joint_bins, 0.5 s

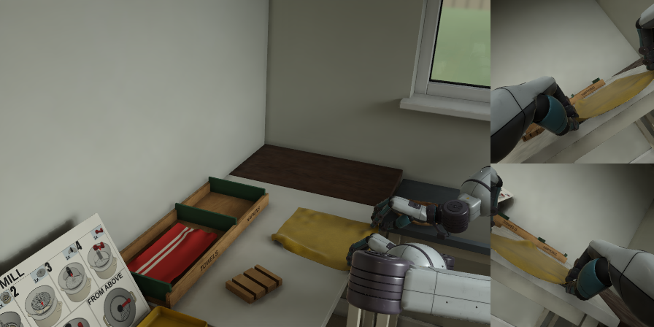R joints -37 103 54 138 -15 -56 105, 706 -272 865, 70 6 -71, 71 6 71, 0, tips 22 45 154, 30 63 155, 5 61 155. L joints 138 28 -120 134 1 -96 115, 698 -25 865, 70 -6 -71, -71 6 -71, 0, tips 21 -45 155, 29 -63 155, 6 -63 156. Torso joints 254. Base. Camera 339 1370 1803, 43 -81 -41, -88 -48 1

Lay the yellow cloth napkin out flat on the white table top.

155 134 137 119 178 139 104 0 128 128 128 128 128 128 128 128 128 148 137 143 121 158 152 116 1 128 128 128 128 128 128 128 128 128 126 128 128 128
